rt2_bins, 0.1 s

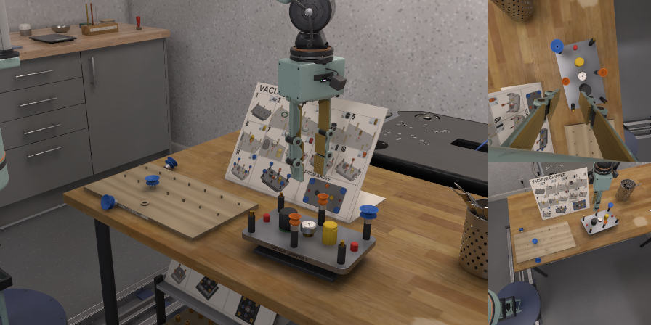R 895 426 186, 2 1 -100, -28 -96 -1, 52. Base. Camera 1532 -524 650, -61 70 -37, 75 66 0

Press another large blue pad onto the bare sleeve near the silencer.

0 110 126 126 127 129 129 180 128 128 128
